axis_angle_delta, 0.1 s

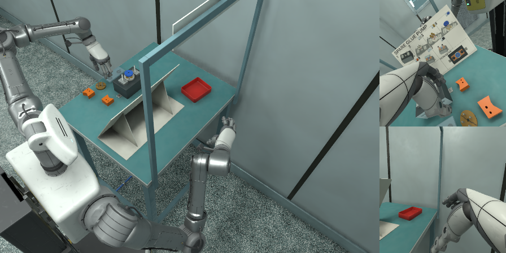R 644 -167 165, 34 63 -70, 89 2 45, 104, tips 9 -10 133, 25 112 135, 7 113 135, -11 113 131. L 515 472 140, 1 0 -100, -11 99 0, 57, tips 13 -14 134, 26 -88 136, 7 -87 135, -11 -44 71. Base. Camera -19 -591 1220, 45 39 -80, 70 -71 5

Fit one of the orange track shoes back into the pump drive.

right position: 0.0 0.0 0.0; rotation: -0.28 0.31 -0.91 0.1; thumb: 0.0 0.0 0.0; index: 0.0 0.0 0.0; ring: 0.0 0.0 0.0
left position: -4.3 2.2 -2.6; rotation: -0.22 0.97 -0.12 0.5; gripper: 5.8; thumb: 0.0 0.0 0.0; index: 0.0 0.0 0.0; middle: 0.0 0.0 0.0; ring: 0.0 0.0 0.0
base: 0.0 0.0 0.0
